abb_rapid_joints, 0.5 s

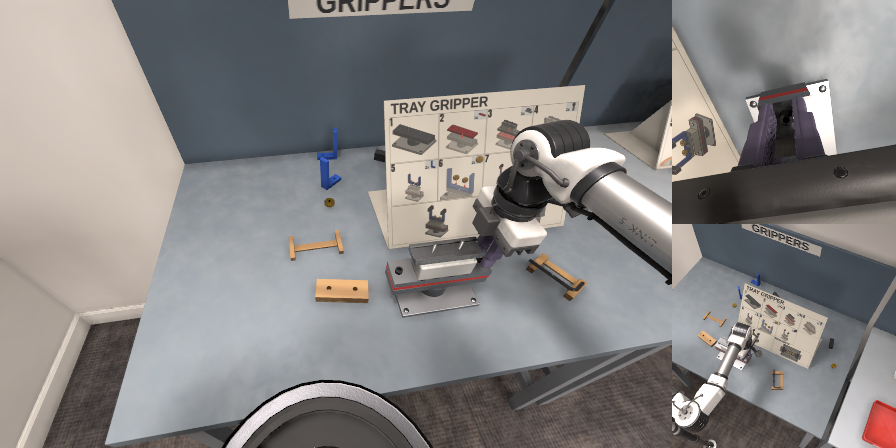R joints 102 103 -84 115 -76 90 99, 560 -296 84, 0 0 -100, -100 -8 0, 17. Torso joints 588. Base. Camera 249 -5 528, 67 -5 -74, -7 -100 0
MoveAbsJ [101.8,102.8,-84.3,115.1,-75.9,89.7,99.2], vmax, fine, tool0;
g_MoveTo 17.1;
Set_torso [587.9];
Set_base [0.0,0.0,0.0];

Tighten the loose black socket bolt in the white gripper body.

MoveAbsJ [101.1,100.8,-83.0,115.0,-77.2,91.7,71.8], vmax, fine, tool0;
g_MoveTo 0.0;
Set_base [0.0,0.1,0.0];
